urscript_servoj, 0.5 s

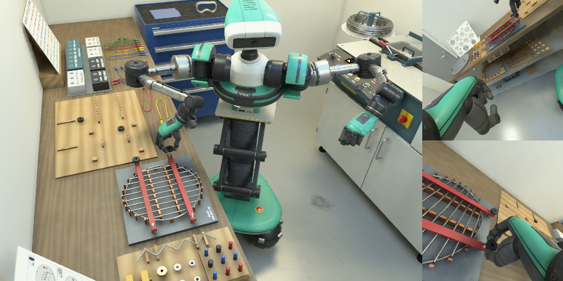R joints 108 55 -95 122 68 -114 129, 457 -244 83, 1 0 -100, 37 -93 0, 21, tips 15 28 124, 24 61 126, 6 66 125, -10 43 56, -22 42 51. L joints 75 112 -54 112 129 -71 -46, 370 421 164, 1 0 -100, -68 73 -1, 5, tips 18 -32 106, 18 -61 108, 6 -44 74, -10 -41 66, -22 -39 59. Torso joints 214. Base. Camera 1446 130 965, -76 -16 -63, -22 98 1
servoj([1.8895, 0.9587, -1.6526, 2.1262, 1.1793, -1.9979, 2.2519]) # right
rq_move(200) # right
set_thumb([0.015, 0.028, 0.124]) # right
set_index([0.024, 0.061, 0.126]) # right
set_middle([0.006, 0.066, 0.125]) # right
set_ring([-0.010, 0.043, 0.056]) # right
set_little([-0.022, 0.042, 0.051]) # right
servoj([1.3013, 1.9533, -0.9389, 1.9517, 2.2586, -1.2461, -0.8004]) # left
rq_move(242) # left
set_thumb([0.018, -0.032, 0.106]) # left
set_index([0.018, -0.061, 0.108]) # left
set_middle([0.006, -0.044, 0.074]) # left
set_ring([-0.010, -0.041, 0.066]) # left
set_little([-0.022, -0.039, 0.059]) # left
set_torso([0.214])
set_base([0.000, 0.000, 0.0000])

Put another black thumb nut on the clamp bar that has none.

servoj([1.8969, 0.9541, -1.6774, 2.1163, 1.1760, -1.9791, 2.2543]) # right
rq_move(240) # right
set_thumb([0.016, 0.038, 0.122]) # right
set_index([0.023, 0.055, 0.125]) # right
set_middle([0.006, 0.062, 0.124]) # right
set_little([-0.021, 0.041, 0.051]) # right
servoj([1.3003, 1.9527, -0.9406, 1.9516, 2.2580, -1.2446, -0.8012]) # left
rq_move(240) # left
set_middle([0.006, -0.043, 0.074]) # left
set_ring([-0.010, -0.040, 0.065]) # left
set_little([-0.021, -0.040, 0.058]) # left
set_base([0.000, 0.000, -0.0001])
